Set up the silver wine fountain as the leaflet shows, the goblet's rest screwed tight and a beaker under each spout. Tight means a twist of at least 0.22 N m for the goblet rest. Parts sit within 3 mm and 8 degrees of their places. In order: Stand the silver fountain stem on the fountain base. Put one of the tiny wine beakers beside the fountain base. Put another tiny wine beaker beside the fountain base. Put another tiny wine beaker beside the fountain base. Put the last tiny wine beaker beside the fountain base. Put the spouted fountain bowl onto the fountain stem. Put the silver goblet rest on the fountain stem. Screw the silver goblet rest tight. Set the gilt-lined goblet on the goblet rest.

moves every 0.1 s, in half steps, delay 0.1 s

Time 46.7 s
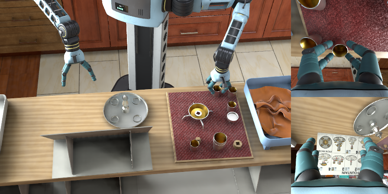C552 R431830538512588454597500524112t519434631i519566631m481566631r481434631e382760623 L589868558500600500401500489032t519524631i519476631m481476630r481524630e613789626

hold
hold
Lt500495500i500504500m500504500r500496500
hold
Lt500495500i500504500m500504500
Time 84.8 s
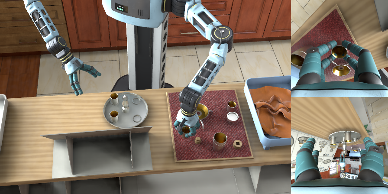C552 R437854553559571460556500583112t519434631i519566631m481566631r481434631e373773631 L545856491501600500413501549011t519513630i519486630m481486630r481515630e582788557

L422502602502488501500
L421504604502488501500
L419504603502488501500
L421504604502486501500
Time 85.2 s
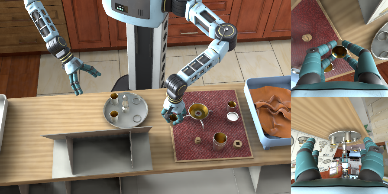C552 R437854553559571460556500583112t519434631i519566631m481566631r481434631e373773631 L532856508501600500410501543011t519513630i519486630m481486630r481515630e586788560

L421504604502486501500
L421504604502488501500e485496486
L421504604502488501500
L421504604502488501500
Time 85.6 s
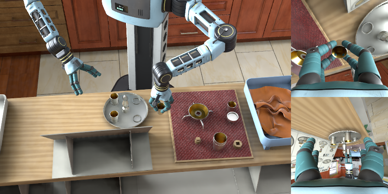C552 R437854553559571460556500583112t519434631i519566631m481566631r481434631e373773631 L519857524501600499407501536011t519513630i519486630m481486630r481515630e586788560

L422504602502488501500
L424506599502488501500
L428510580502490501500
L434518559502492501500
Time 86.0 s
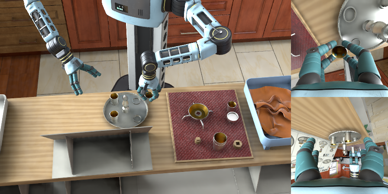C552 R437854553559571460556500583112t519434631i519566631m481566631r481434631e373773631 L506858540501600500405501530011t519513630i519486630m481486630r481515630e580788556

L439522540502494501500
L445526530502494501500
L457524521
L476522513
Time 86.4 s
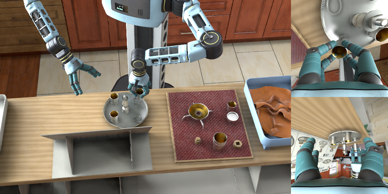C552 R437854553559571460556500583112t519434631i519566631m481566631r481434631e373773631 L496861547501600500403501526011t519513630i519486630m481486630r481515630e571790551

L488520509
L494520506e490504497
L495514504499500502500e492502498
Le497496498
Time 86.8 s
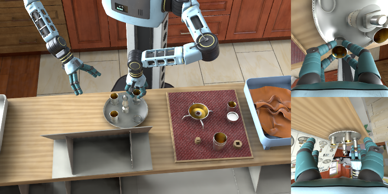C552 R437854553559571460556500583112t519434631i519566631m481566631r481434631e373773631 L493865548500600501403500526011t519513630i519486630m481486630r481515630e568792550

hold
Li501511496m501511496r501489496
hold
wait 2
L502500501
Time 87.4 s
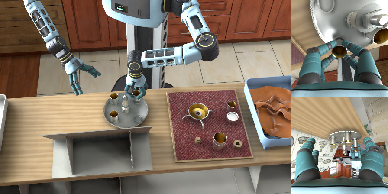C552 R437854553559571460556500583112t519434631i519566631m481566631r481434631e373773631 L493866548500600500403500526011t519513630i519486630m481486630r481514630e567791550

Li501511495m501511496r501489496
Li501511495m501511496r501489496
L502500501i501511495m501511496r501489496
Li501510496m501511496r501489496
Lt499494498i501510496m501511496r501489496
Li501510496m501511496r501489496
Li501510496m501511496r501489496
Li501510496m501511496r501489496
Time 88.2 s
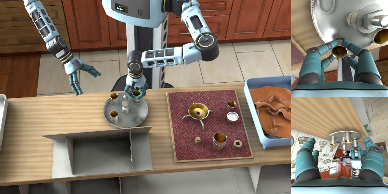C552 R437854553559571460556500583112t519434631i519566631m481566631r481434631e373773631 L493866548500600500403500526011t519513630i519486630m481486630r481515630e567792550

L502500501i501510496m501511496r501489496
L501500498i501510496m501511496r501489496
L501502498i501510496m501511496r501489496
L501502498i501510496m501511496r501489496
L500504500i501510496m501511496r501489496
L500506500i501510496m501511496r501489496
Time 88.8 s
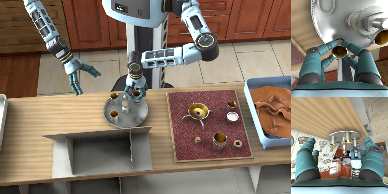C552 R437854553559571460556500583112t519434631i519566631m481566631r481434631e373773631 L493866547500600500403500526011t519513630i519486630m481486630r481515630e567792550

L502508501i501510496m501511496r501489496
L502508501i501510496m501511496r501489496
L502508501i501510496m501511496r501489496
L502506501i501510496m501511496r501489496
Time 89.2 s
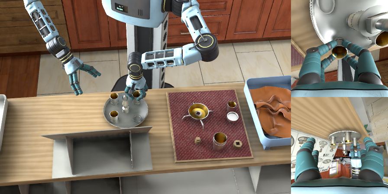C552 R437854553559571460556500583112t519434631i519566631m481566631r481434631e373773631 L493868547500600500403500526011t519513630i519486630m481486630r481515630e567792550

Li501510496m501511496r501489496
Li501510496m501511496r501489496
Li501510496m501511496r501489495
Li501510496m501511496r501489495
Li501510496m501511496r501489495
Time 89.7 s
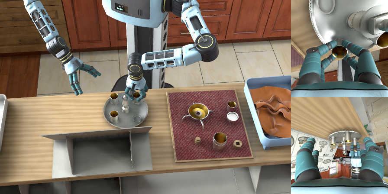C552 R437854553559571460556500583112t519434631i519566631m481566631r481434631e373773631 L493868547500600500403500526011t519513630i519486630m481486630r481515630e567793550

Lt499495499i501508497m501508497r501492497
Lt500498499i500503499m500503499r500497499
Lt500501500i500499500m500499500r500501500
Lt500503500i500497500m500497500r500503500
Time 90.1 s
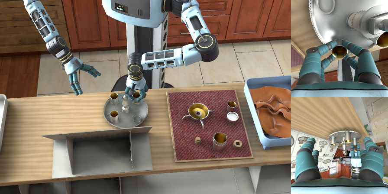C552 R437854553559571460556500583112t519434631i519566631m481566631r481434631e373773631 L493868547500600500403500526011t519513631i519486630m481485630r481515630e567793550

Lt500505500i500495500m500495500r500505500
Lt499512500i500489500m500489500r500511500
Lt499513500i500488500m500488500r500512500
Lt499508500i500493500m500493500r500506500
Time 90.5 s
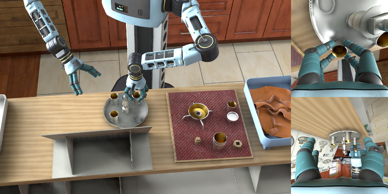C552 R437854553559571460556500583112t519434631i519566631m481566631r481434631e373773631 L493868547500600500403500526023t519519631i519480630m481480630r481520630e567793550

Lt500502500i500498500m500498500
hold
Lr500499501
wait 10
L501488503
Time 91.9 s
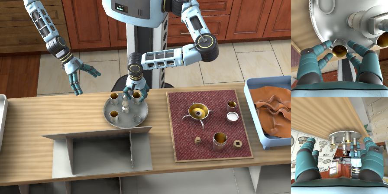C552 R437854553559571460556500583112t519434631i519566631m481566631r481434631e373773631 L493868547500600500403500526037t519526631i519474631m481474631r481526631e567793550

L501478503
L501468503
L502466501
L500464500
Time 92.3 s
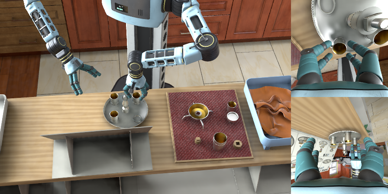C552 R437854553559571460556500583112t519434631i519566631m481566631r481434631e373773631 L493865547500600500403500526037t519526631i519474631m481474631r481526631e567792550

L500464500
L501474503
L501486503
hold
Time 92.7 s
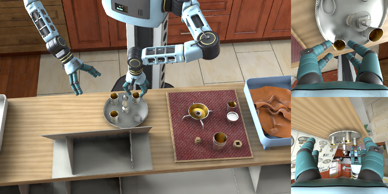C552 R437854553559571460556500583112t519434631i519566631m481566631r481434631e373773631 L493860547500600500403500526037t519526631i519474631m481474631r481526631e568790550

hold
hold
L527490502
L551480505
L571474506
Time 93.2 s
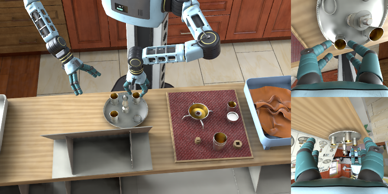C552 R437854553559571460556500583112t519434631i519566631m481566631r481434631e373773631 L495859547500600500403500526037t519526631i519474631m481474631r481526631e569789550

L580474506
L592482499500496500500
L605490493501494498500
L616498486501492498500
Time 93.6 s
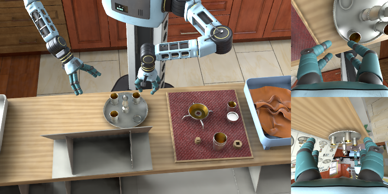C552 R437854553559571460556500583112t519434631i519566631m481566631r481434631e373773631 L508855548499600500403499525037t519526631i519474631m481474631r481526631e581788556

L622502483501492498500
L624502484501492498500
L624502484501492498500
L624502484499492497500
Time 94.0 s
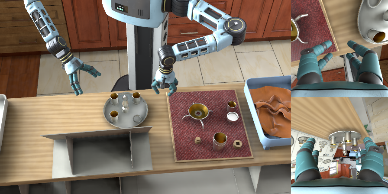C552 R437854553559571460556500583112t519434631i519566631m481566631r481434631e373773631 L528855545499600500402499520037t519526631i519474631m481474631r481526631e597789570

L622504483499492497500
L622504483499492497500
L622504483500492500500
L622504483500492500500
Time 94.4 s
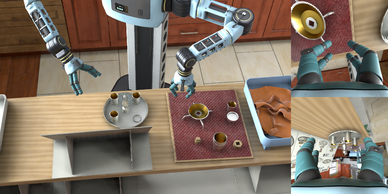C552 R437854553559571460556500583112t519434631i519566631m481566631r481434631e373773631 L548856542500600500401499516037t519526631i519474631m481474631r481526631e607789586

L624504484501492498500e522506576
L624504484499492497500e518506567
L622502483499492497500e513508557
L622502483499492497500e509504547
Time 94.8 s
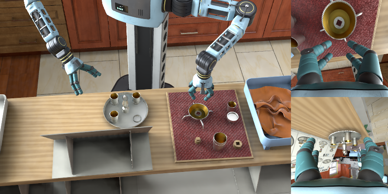C552 R437854553559571460556500583112t519434631i519566631m481566631r481434631e373773631 L568857539499600500401499511037t519526631i519474631m481474631r481526631e612789599

L622502483499492497500e507502539
L622502483498492499500e503504530
L617502484498492499500
L592504487
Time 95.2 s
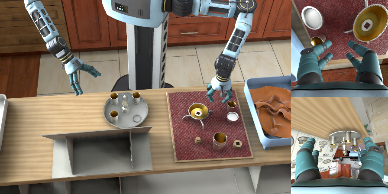C552 R437854553559571460556500583112t519434631i519566631m481566631r481434631e373773631 L586857536499600500400499508037t519526631i519474631m481474631r481526631e613790607

L562508493
L537510497
L526510499
L524510498
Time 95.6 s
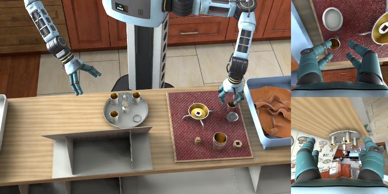C552 R437854553559571460556500583112t519434631i519566631m481566631r481434631e373773631 L599859534499600500400499505037t519526631i519474631m481474631r481526631e613790609

L523510500
L518508501
hold
hold
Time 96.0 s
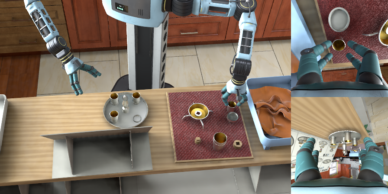C552 R437854553559571460556500583112t519434631i519566631m481566631r481434631e373773631 L603861534500600500400500505037t519526631i519474631m481474631r481526631e613790609

L499498502
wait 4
L498498503
hold
hold
hold
L499508502t500499500i500502500m500502500r500496499
L499516502t500495499i500507499m500507499r500491498
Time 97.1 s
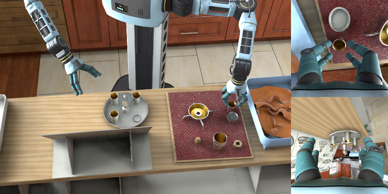C552 R437854553559571460556500583112t519434631i519566631m481566631r481434631e373773631 L603861534500600500400500505037t519526631i519474631m481474631r481526631e613790609

L499524502t500499500i500502500m500501500r500497499
L499526502t500496499i500506499m500506499r500494498
L499528502500498500500t500501501i500498501m500498501r500504501
L501526503
